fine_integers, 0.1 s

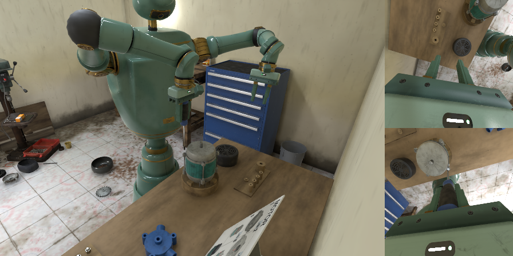R 340 -47 323, -5 -1 -100, 24 -97 0, 29. L 402 295 339, 4 -20 -98, -91 -40 4, 40. Base. Camera 971 -456 676, -72 52 -47, 58 82 1
34041,-4678,32302,31115,3729,-726,2892,40248,29539,33855,25037,-16261,2229,3960,0,0,0

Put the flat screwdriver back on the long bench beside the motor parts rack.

35095,-3506,35254,31483,3580,-753,1891,40910,27126,35507,23571,-16452,3620,3960,-1,1,1
